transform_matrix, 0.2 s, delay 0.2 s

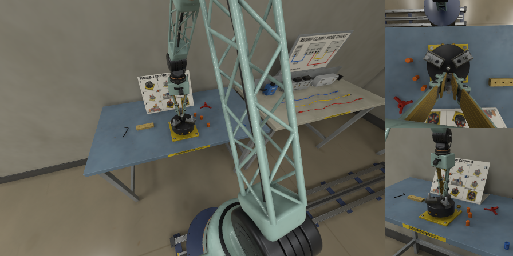R 742 90 149, 0 0 -100, 14 99 0, 19. Camera 56 190 745, 65 -17 -74, -26 -97 0
matrix: -0.990 0.142 0.000 0.742 0.142 0.990 -0.003 0.090 -0.001 -0.003 -1.000 0.149; gripper: 0.019

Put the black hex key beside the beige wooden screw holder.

matrix: -0.990 0.143 0.001 0.742 0.143 0.990 -0.003 0.093 -0.002 -0.003 -1.000 0.162
